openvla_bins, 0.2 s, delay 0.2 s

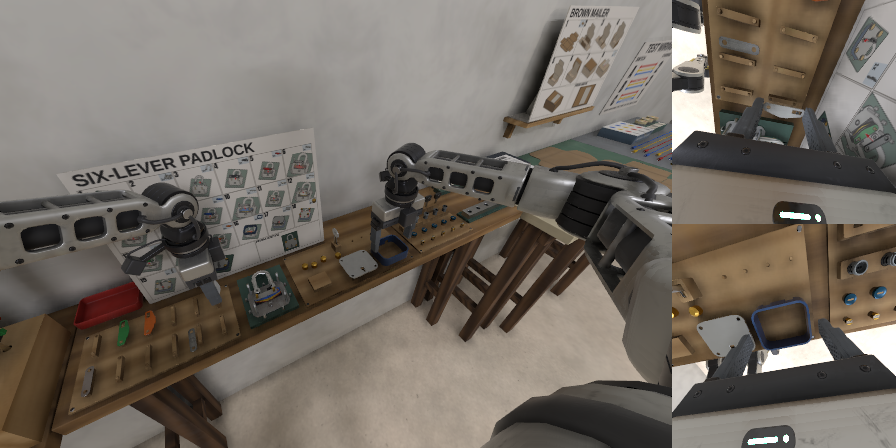R 138 38 630, 0 77 64, 88 -31 36, 91. L -257 131 527, 0 76 65, -48 -57 67, 55. Base. Camera 488, 0 -77 -64

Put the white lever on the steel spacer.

128 128 128 128 128 128 211 144 126 127 127 173 168 117 128 128 128
